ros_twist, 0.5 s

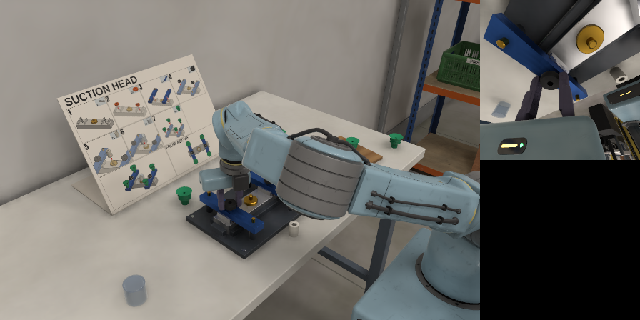R 501 195 935, 1 0 -100, -51 -86 0, 28. Base. Camera -38 772 1535, 57 -63 -53, -74 -67 0

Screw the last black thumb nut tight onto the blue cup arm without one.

twist: {linear: {x: -0.001, y: -0.001, z: 0.000}, angular: {x: 0.01, y: 0.01, z: -0.02}}
gripper: {position: 0.043}
cmd_vel: {linear: {x: 0.000, y: 0.000}, angular: {z: 0.000}}
